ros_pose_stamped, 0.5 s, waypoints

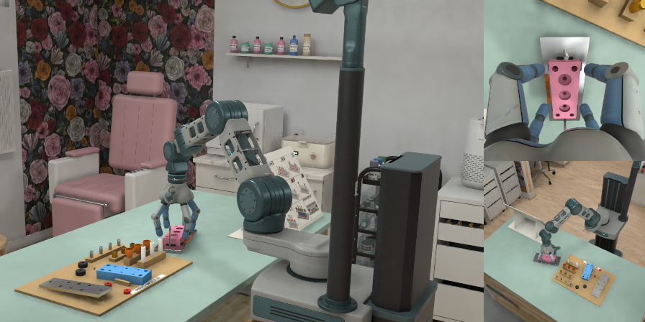R 630 -169 902, 2 0 -100, 92 -40 2, 99, tips 0 -59 157, 59 0 157, 0 59 157, -59 0 157. Base. Camera -502 1385 1522, 49 -85 -20, -86 -50 3
pose: {position: {x: 0.6302, y: -0.1686, z: 0.9018}, orientation: {x: 0.836, y: 0.548, z: 0.006, w: 0.005}}
gripper: {position: 0.0991}
thumb: {thumb_x: 0.0000, thumb_y: -0.0590, thumb_z: 0.1569}
index: {index_x: 0.0592, index_y: 0.0000, index_z: 0.1572}
middle: {middle_x: 0.0000, middle_y: 0.0591, middle_z: 0.1574}
ring: {ring_x: -0.0588, ring_y: 0.0000, ring_z: 0.1570}
base: {forward: 0.0000, left: 0.0000, turn_left: 0.000}

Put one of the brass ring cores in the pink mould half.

pose: {position: {x: 0.6300, y: -0.1685, z: 0.9135}, orientation: {x: 0.837, y: 0.548, z: 0.005, w: 0.005}}
gripper: {position: 0.0989}
thumb: {thumb_x: 0.0000, thumb_y: -0.0592, thumb_z: 0.1569}
index: {index_x: 0.0587, index_y: 0.0000, index_z: 0.1572}
middle: {middle_x: 0.0000, middle_y: 0.0589, middle_z: 0.1574}
ring: {ring_x: -0.0590, ring_y: 0.0000, ring_z: 0.1570}
